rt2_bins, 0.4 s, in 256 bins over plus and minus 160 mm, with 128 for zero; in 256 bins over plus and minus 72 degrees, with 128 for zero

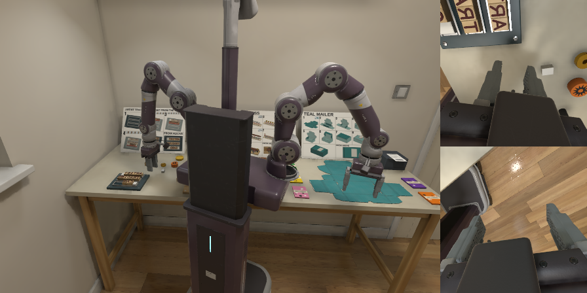R 140 -476 147, 0 0 -100, 0 -100 0, 94. L 27 469 67, -1 1 -100, 99 12 -1, 35. Base. Camera -788 -321 674, 82 40 -41, 44 -90 1

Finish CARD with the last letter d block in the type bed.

0 128 128 128 128 128 128 0 198 89 127 128 128 110 160 128 128 128
